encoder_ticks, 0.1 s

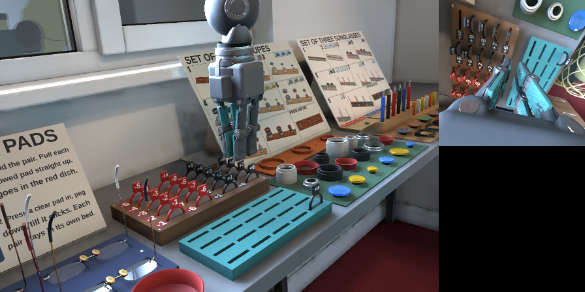R joints 153 11 30 120 -33 -46 -36, 596 -50 90, 1 0 -100, -99 10 -1, 13. Torso joints 405. Camera 198 463 294, 63 -72 -30, -77 -64 -8
3793,2178,2394,3410,1675,1527,1635,13,405

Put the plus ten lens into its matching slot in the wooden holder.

3828,2183,2395,3473,1679,1550,1656,13,405
